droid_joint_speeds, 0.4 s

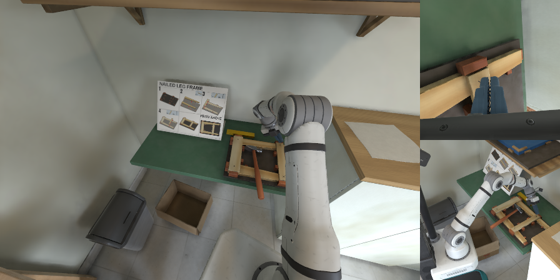R joints -24 50 79 -43 66 36, 679 129 895, 16 -61 -78, 14 -77 63, 2. Torso joints 477. Base. Head 29 47. Camera -9 188 1508, 60 33 -73, 49 -87 0

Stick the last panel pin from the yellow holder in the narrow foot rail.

[0.00, 0.01, 0.01, -0.01, -0.02, 0.01, 1.00, 0.000, 0.000, 0.000, 0.000, 0.00, 0.00]
